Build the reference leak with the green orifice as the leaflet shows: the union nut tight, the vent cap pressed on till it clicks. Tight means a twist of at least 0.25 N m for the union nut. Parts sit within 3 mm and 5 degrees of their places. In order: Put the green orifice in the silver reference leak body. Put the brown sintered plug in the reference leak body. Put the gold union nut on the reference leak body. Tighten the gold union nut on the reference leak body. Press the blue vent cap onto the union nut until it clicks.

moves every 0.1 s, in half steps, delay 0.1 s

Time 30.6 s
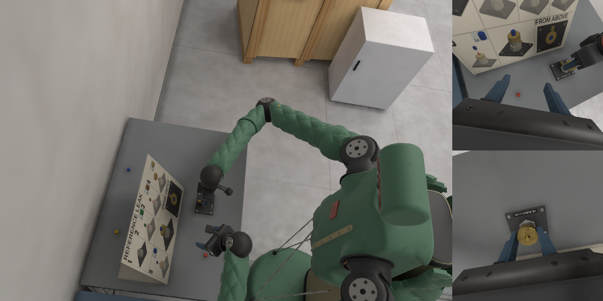C558 R529870408500600501471501404038e599841509 L526842357454581536561500579070e549826215

R503500500500618500500
R503500500500622500500e515556466
R503500500500620500500
R503500500500624500500e520564456
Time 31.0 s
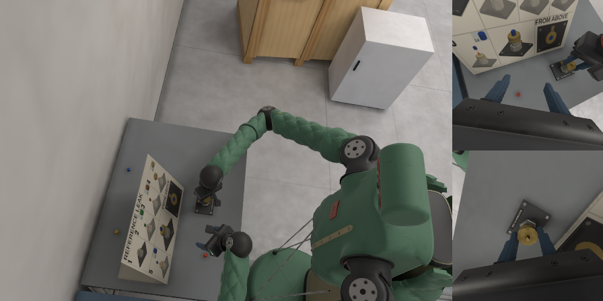C558 R529870408500600500408501460038e602851503 L526842357454581536561500579070e548826215

R503500500500622500500
R503500500500620500500
R503500500500614500500e512542465
R503500500500612500500e506522482
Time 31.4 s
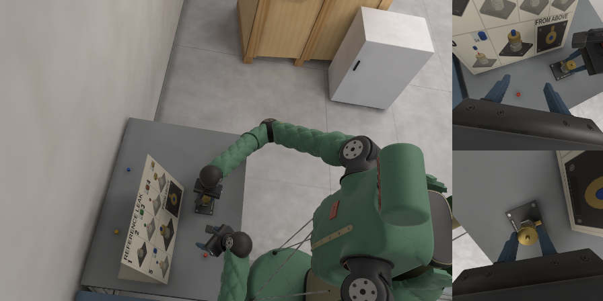C558 R529870408500600500410500545038e606862495 L526841357454581537561500579070e549826215

R503500500500614500500e502508493
R503500500500610500500e500502497
R503500500500610500500e499502498
R503500500500612500500e499502498
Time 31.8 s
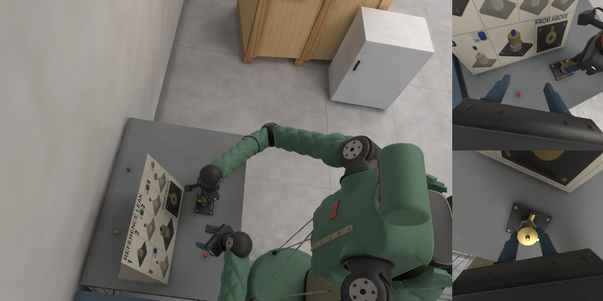C558 R529870408500600500471500596038e607863494 L526842357454581537561500579070e549826215

R504500499500612500500e499502498
R504500499500612500500e499500498
R504500499500614500500e499500498
R504500499500614500500e497500497
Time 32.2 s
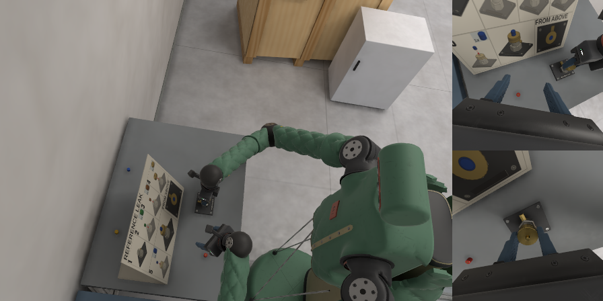C558 R529870408500600500551500586038e607863494 L526842357454581536561500579070e549826215

R504500499500610500500e496502498
R504500499500612500500e496500498
R504500499500586500500e496500498
R504500499500544500500
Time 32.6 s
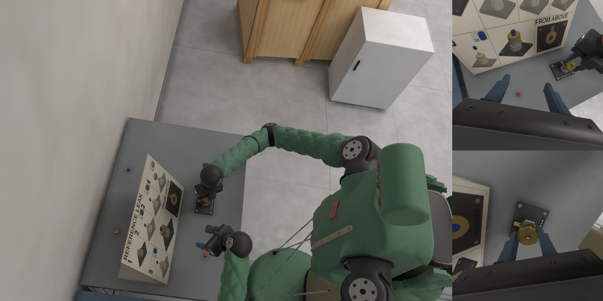C558 R529870408500600500597501523038e607863494 L526841357454581536561500579070e548826215

hold
hold
R503496500500500500500
hold
hold
hold
R503496500500500500500
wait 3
R503496500500500500511
R503498500
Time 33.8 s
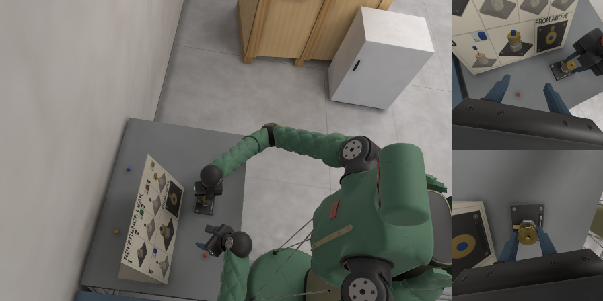C558 R529870408499600500599501512038e607864494 L526842357454581536561500579070e548826215

hold
hold
hold
R501498502500468500500
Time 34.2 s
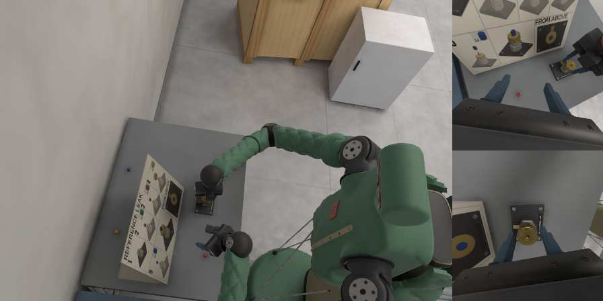C558 R529870408500600500599500512049e607864494 L526841357453581536561500579070e548826215

R503500500500422500500
R503500500500392500500
R503498500500384500500
R503496500500380500500
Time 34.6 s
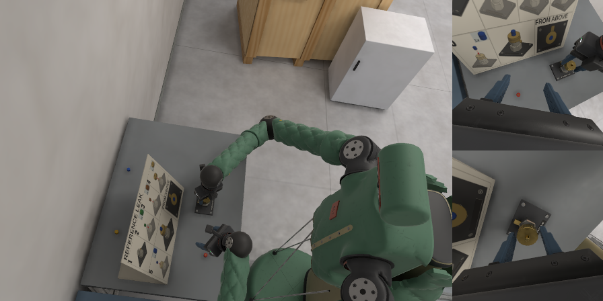C558 R529870408500600500568500573049e603853502 L526842357453581536561500579070e548826215

R503496500500380500500
R501496502500380500500
R503496500499384498500
R503496500499384498500
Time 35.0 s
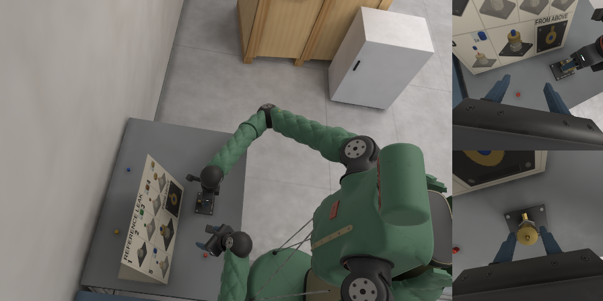C558 R529870408500600500489500599049e599842509 L526842357453581536561500579070e548826215

R502496499497384500500
R503496500498382501500
R503496500500382500500
R502496499500384500500
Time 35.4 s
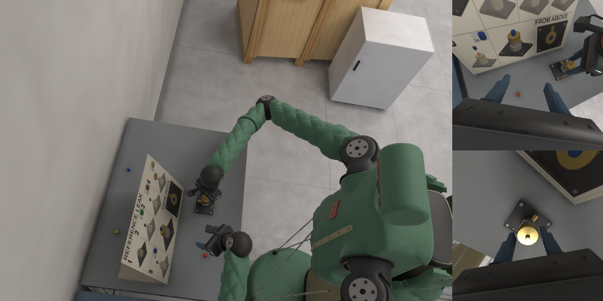C558 R529870408500600500418500557049e596832513 L526842357453581536561500579070e548826215

R500496500500384500500
R501498502500386500500
R503498500500386500500
R502496499499382498500
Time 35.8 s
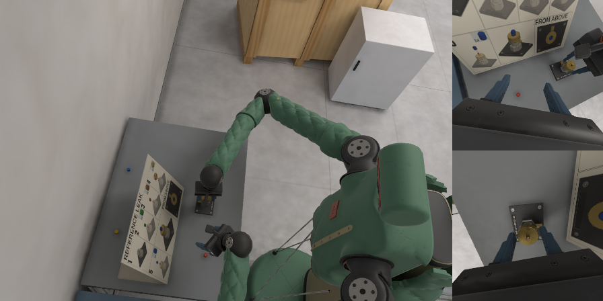C558 R529870408500600501403500476049e593824516 L526842357453581536561500579070e548826215

R502496499499382498500
R503496500500384500500
R503496500500382500500
R503496500500382500500
